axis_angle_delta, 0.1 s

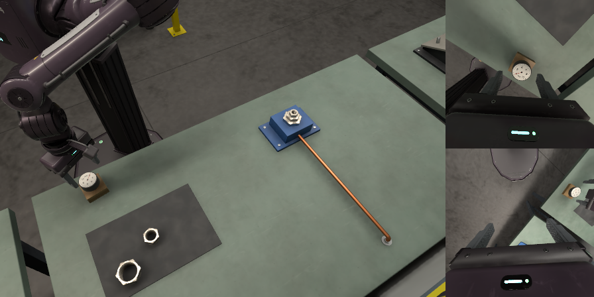R 375 23 1197, 0 0 -100, 0 100 0, 110. L 357 314 953, -1 1 -100, 99 -14 -1, 70. Base. Camera 598 789 1642, -52 -20 -83, -35 94 0

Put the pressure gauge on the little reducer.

right position: 0.0 0.1 0.0; rotation: 0.71 -0.57 0.41 0.1
left position: 0.3 -0.5 -0.5; rotation: -0.01 0.01 1.00 5.0
base: 0.0 0.0 0.0
